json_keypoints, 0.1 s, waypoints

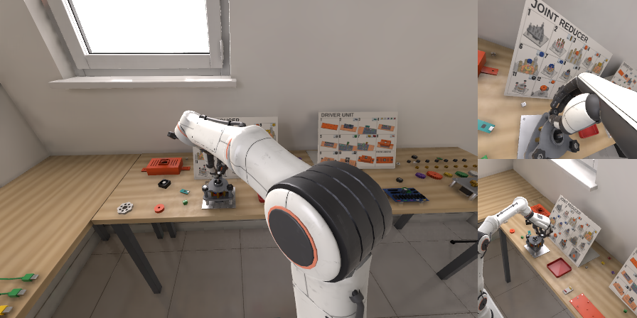R 637 212 114, 0 1 -100, 86 -51 0, 15, tips 21 50 176, 34 87 178, 9 87 178, -14 57 92, -30 56 83. Base. Camera 30 153 586, 83 -4 -56, -5 -100 0
{"arm": {"points": [636.3, 211.6, 234.1, 621.3, 221.5, 114.1, 651.7, 203.5, 114.1], "thumb": [21.3, 50.5, 176.4], "index": [33.8, 87.2, 177.6], "middle": [9.0, 87.2, 177.6], "ring": [-14.4, 57.2, 91.8], "little": [-30.3, 56.1, 82.6]}, "base": [0.0, 0.0, 0.000]}

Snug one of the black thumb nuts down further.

{"arm": {"points": [636.7, 211.7, 233.2, 628.3, 217.7, 113.2, 645.7, 207.1, 113.2], "thumb": [24.3, 80.2, 164.8], "index": [31.2, 72.8, 173.4], "middle": [7.9, 73.8, 172.1], "ring": [-14.3, 57.1, 87.8], "little": [-29.3, 56.9, 79.0]}, "base": [-0.1, 0.3, 0.000]}
